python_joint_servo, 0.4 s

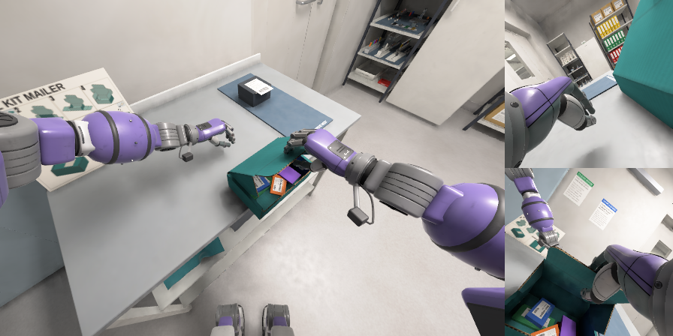R joints 26 66 -34 137 17 -21 40, 411 -101 1024, 46 41 -79, 59 52 62, 21, tips 15 29 124, 21 65 125, 4 65 125, -13 65 122. L joints 94 38 -116 73 37 18 49, 585 83 889, 23 -42 -88, -58 66 -47, 3, tips 15 -38 124, 21 -56 125, 4 -56 125, -12 -57 121. Torso joints 490. Base. Head 0 54. Camera 126 0 1372, 58 0 -81, 0 -100 0
right.servo_j([0.453, 1.143, -0.599, 2.383, 0.291, -0.371, 0.704])
right.gripper.move(0.021)
right.move_thumb(0.015, 0.029, 0.124)
right.move_index(0.021, 0.065, 0.125)
right.move_middle(0.004, 0.065, 0.125)
right.move_ring(-0.013, 0.065, 0.122)
left.servo_j([1.633, 0.659, -2.031, 1.274, 0.650, 0.311, 0.856])
left.gripper.move(0.003)
left.move_thumb(0.015, -0.038, 0.124)
left.move_index(0.021, -0.056, 0.125)
left.move_middle(0.004, -0.056, 0.125)
left.move_ring(-0.012, -0.057, 0.121)
torso.move(0.490)
base.move(0.000, 0.000, 0.000)
head.move(0.001, 0.951)

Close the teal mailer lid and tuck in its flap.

right.servo_j([0.255, 1.058, -0.463, 2.332, 0.129, -0.201, 0.732])
right.move_thumb(0.015, 0.028, 0.125)
right.move_middle(0.004, 0.065, 0.126)
left.move_thumb(0.015, -0.037, 0.124)
left.move_middle(0.004, -0.056, 0.126)
head.move(0.003, 0.950)
